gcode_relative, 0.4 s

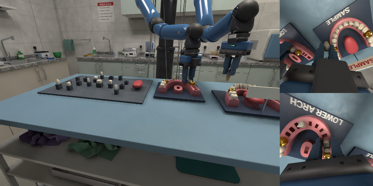R 528 150 957, 0 0 -100, -54 84 0, 27. L 586 307 1021, 0 0 -100, 69 72 0, 17. Base. Camera 1211 56 1151, -90 -21 -38, -23 97 0

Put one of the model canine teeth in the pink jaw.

T1 G91 G1 X-0.6 Y-0.3 Z14.2
T2 G91 G1 X0.0 Y0.0 Z0.0 A0.0 B0.0 C0.0 S0.0
